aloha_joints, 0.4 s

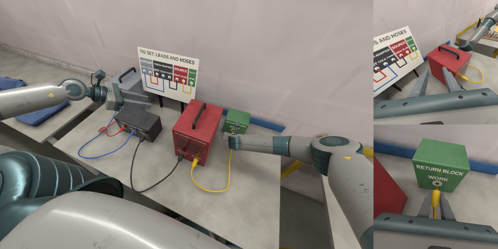R joints 71 8 -123 75 21 -52 -71, 742 -16 883, 69 5 -72, 7 -100 0, 24. L joints 102 104 -114 129 -75 28 -30, 488 406 1227, 65 -54 -53, -64 -77 0, 46. Torso joints 928. Base. Head 25 50. Camera 125 36 1649, 58 27 -77, 42 -91 0
[1.785, 1.807, -1.987, 2.246, -1.305, 0.480, -0.519, 0.36, 1.234, 0.148, -2.143, 1.304, 0.364, -0.915, -1.235, 0.19, 0.928, 0.000, 0.000, 0.000, 0.435, 0.873]

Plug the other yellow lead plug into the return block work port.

[1.785, 1.807, -1.988, 2.246, -1.305, 0.480, -0.519, 0.36, 1.235, 0.128, -2.140, 1.230, 0.398, -0.863, -1.270, 0.11, 0.928, 0.000, 0.000, 0.000, 0.432, 0.873]
